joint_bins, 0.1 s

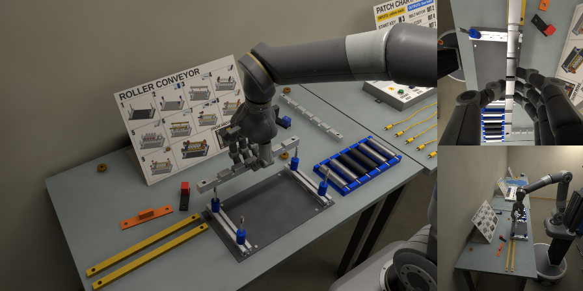R joints -4 4 12 111 -22 73 -5, 498 118 988, 5 0 -100, 100 3 5, 11, tips 0 -18 175, 30 16 178, 0 16 178, -30 16 177. Torso joints 630. Base. Camera -20 523 1635, 64 -38 -67, -52 -85 -1

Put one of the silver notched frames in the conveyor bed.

130 129 127 129 129 126 125 0 128 128 128 128 128 128 128 128 128 128 128 128 128 128 128 128
